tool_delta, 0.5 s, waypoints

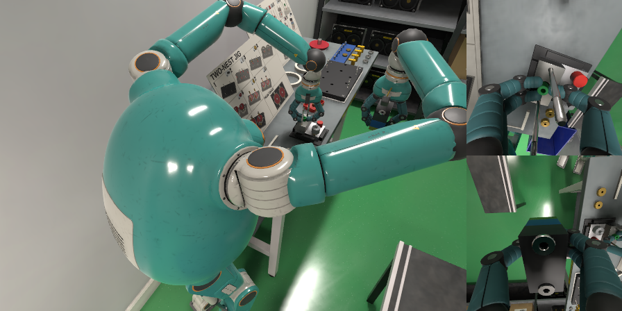R 401 582 713, -1 100 2, -86 -2 51, 32, tips 0 -25 145, 12 24 146, -12 24 146. L 231 716 899, -1 100 0, 96 0 -27, 7, tips 0 14 129, 12 -10 130, -12 -11 130. Base. Camera 1619, -3 70 71, 100 4 0

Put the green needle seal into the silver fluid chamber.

R500500498501501500485t500525490i500479493m500477491 L500500501500500500508t500505500i500495500m500495500 B500500500
